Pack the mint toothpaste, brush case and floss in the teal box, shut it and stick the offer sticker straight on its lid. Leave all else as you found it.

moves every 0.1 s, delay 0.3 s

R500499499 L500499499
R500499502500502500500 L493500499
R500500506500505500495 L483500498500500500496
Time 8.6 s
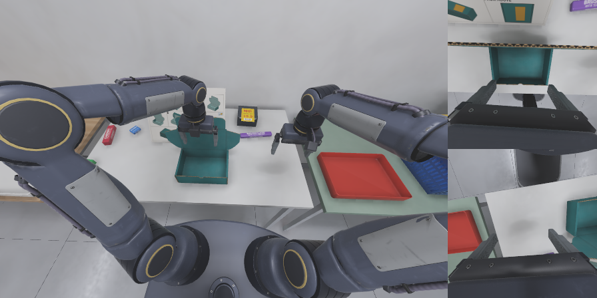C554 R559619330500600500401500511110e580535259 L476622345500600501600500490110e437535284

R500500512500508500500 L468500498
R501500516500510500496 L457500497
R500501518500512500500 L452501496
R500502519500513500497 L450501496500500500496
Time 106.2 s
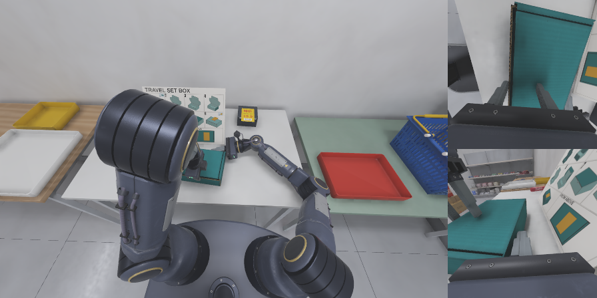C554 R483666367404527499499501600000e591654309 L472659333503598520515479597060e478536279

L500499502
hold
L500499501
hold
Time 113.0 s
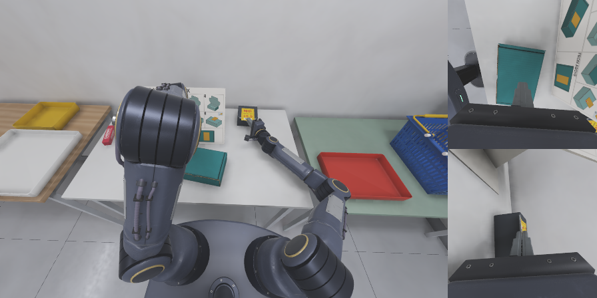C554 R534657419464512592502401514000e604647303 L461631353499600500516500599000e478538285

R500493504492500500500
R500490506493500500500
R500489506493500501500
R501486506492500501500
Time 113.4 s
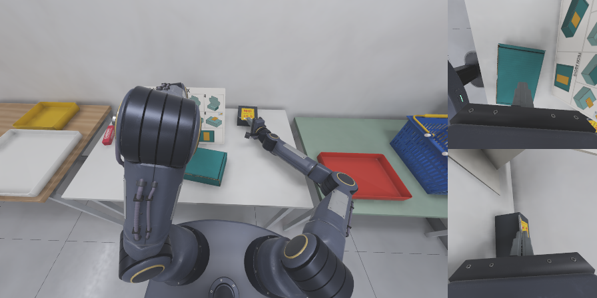C554 R534656419464520591503403523000e605639306 L461631353499600500516500599000e478538284

R500485507492500501500e493455511
R499484507493500500500
R500486507494500500500
R500489504496500500500
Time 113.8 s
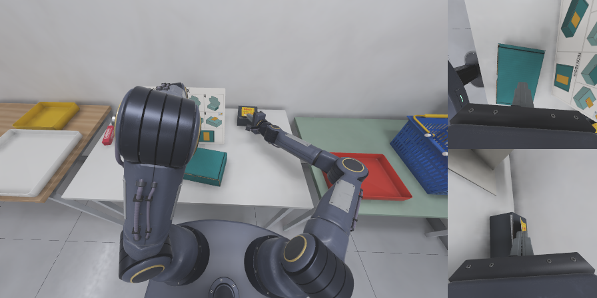C554 R534652422463530588505406533000e605621310 L461631353499600500516500599000e478538284

R500496501
hold
hold
R499491493502500500500
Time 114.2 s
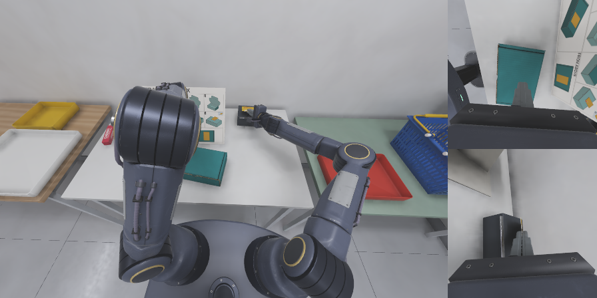C554 R535647425463536586505409540000e601605314 L461630353499600500516500599000e478538284

R498483485505500499500
R497482473506501499500
R495486463506501499500
R494490458505501500500
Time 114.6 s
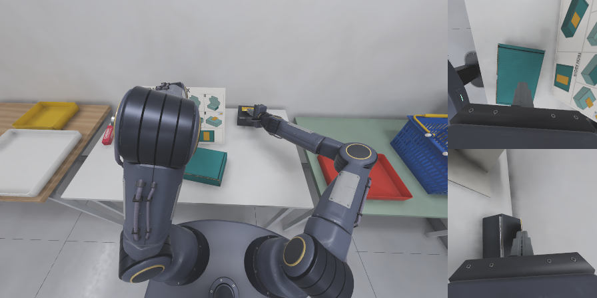C554 R534645423463534586505408539000e602605313 L461630353499600500516500599000e478538284

R494494456504501500500
R492496456503501500500e515519484
R490496456503501500500 Le502500502
R489497456503502500500
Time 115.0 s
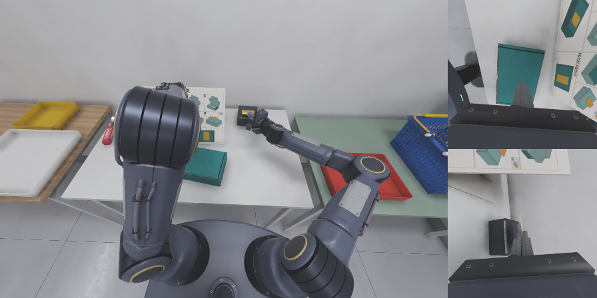C554 R533639408465528589504405532000e611611306 L461630353499600500516500599000e478538284

R488496457503502499500
R486499455503501499500
R484499456503501500500e500517497
R480499460502502500500
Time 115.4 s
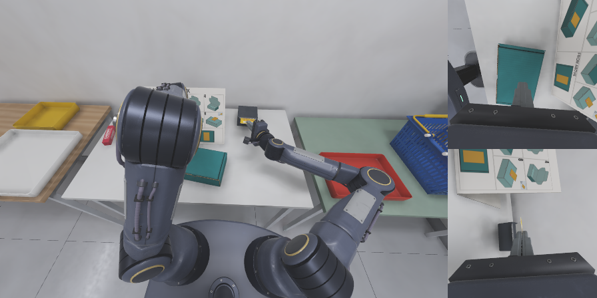C554 R529639390467524591505404527000e616619299 L461631353499600500516500599000e478538284

R475499463502502499500e485517514
R469499468502502499500
R464499473501502500500
R460498479501502500500
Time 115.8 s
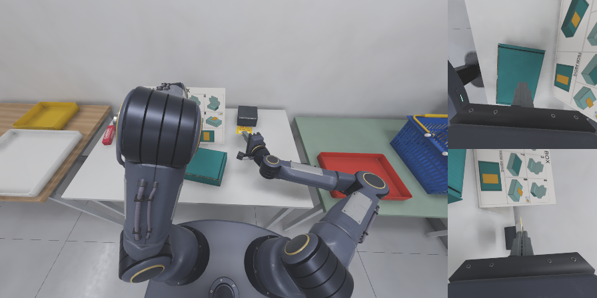C554 R522638372470521593505403523000e616625298 L461631353499600500516500599000e478539284

R458498481502502499500e451512535
R457498486502502499500
R457499491501502500500
R457500495501501500500
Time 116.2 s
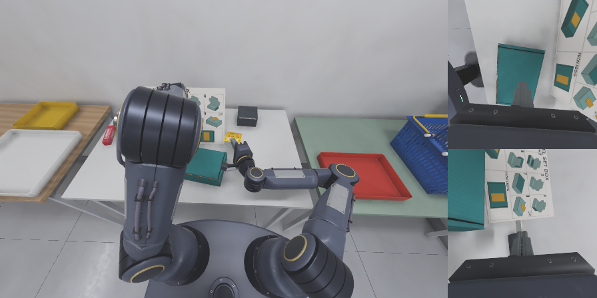C554 R507638362472519594505402521000e603631310 L461631353499600500516500599000e478539284

R458501497502501499500e451506517
R461502498
R467502499502500500500
R475501500
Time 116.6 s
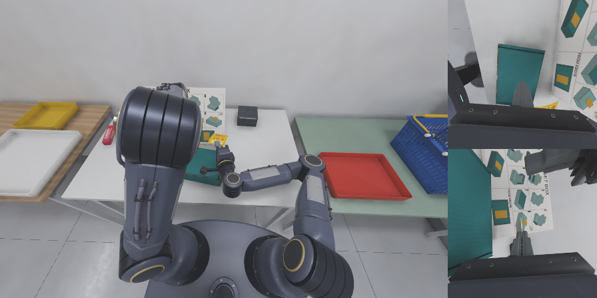C554 R489637359474517595505402519000e582634322 L462631353499600500516500599000e479539284

R482501500
R491499500500500500500
hold
R500499499
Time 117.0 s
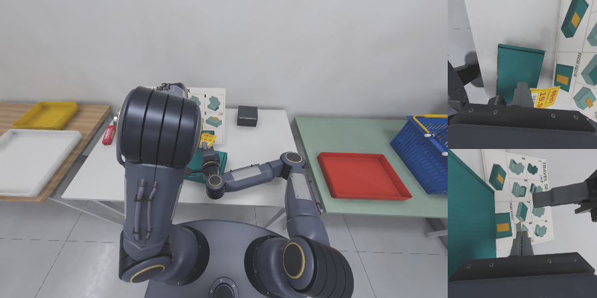C554 R476639359475515596505402517000e566635326 L462631353499600500516500599000e479539284

hold
B499500500
B490500500
B475500500
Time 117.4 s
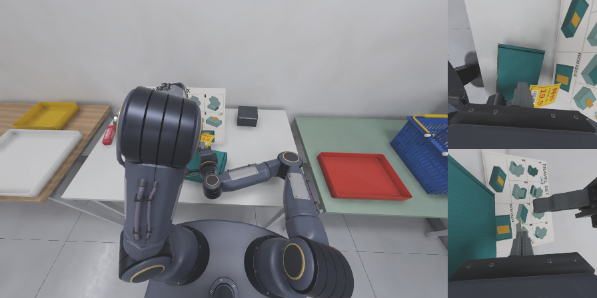C554 R474638359475515596505402517000e563635327 L462631353499600500516500599000e479539284

B461500500
B454500500
B457500500
B468500500
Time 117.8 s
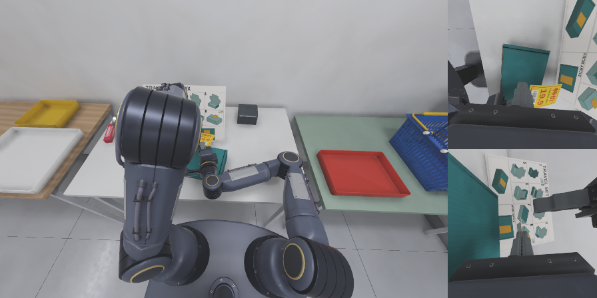C555 R474639358475516596505402517000e563635328 L461631352499600500516500599000e479538285

B484500500
hold
hold
hold
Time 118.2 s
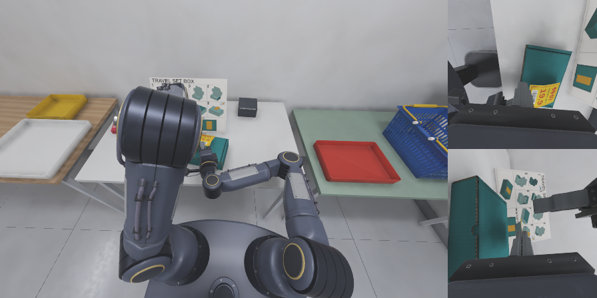C554 R474638360475515596505402517000e564635329 L462631354499600501516499599000e479539287

hold
R501503498 L504499504
R502508500 L508500512500501500500
R504513501 L513501519500502500500
